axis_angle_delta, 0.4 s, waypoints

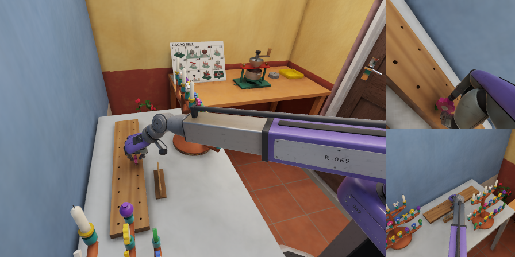R 699 -472 862, 6 -30 -95, 100 8 4, 4, tips 15 31 122, 16 64 122, 7 36 87, -8 31 78, -18 32 70. Base. Camera 606 158 1468, -17 -78 -60, -98 19 4

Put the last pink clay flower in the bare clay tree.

position: 0.0 0.1 -0.6; gripper: 0.1; thumb: 0.0 0.7 0.0; index: 0.0 -0.2 0.0; middle: 0.0 0.0 -0.1; ring: 0.0 0.1 -0.1; little: 0.0 0.0 0.1
base: 0.0 0.0 0.0
